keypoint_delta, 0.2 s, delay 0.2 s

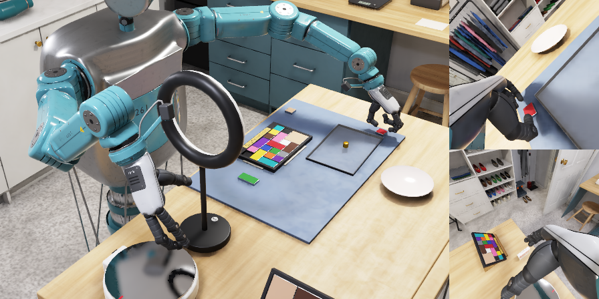R -79 681 799, 56 75 34, -5 44 -90, 96, tips 15 -12 123, 21 106 124, 4 106 125. L 473 987 1532, 0 100 0, -76 0 65, 20, tips 17 -22 107, 17 -71 108, 6 -44 74. Base. Camera 1010, -1 57 82, 100 1 0

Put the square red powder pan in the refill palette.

R500500500 L499513498505499497495499504t501495499i501505500m500500500 B500500500
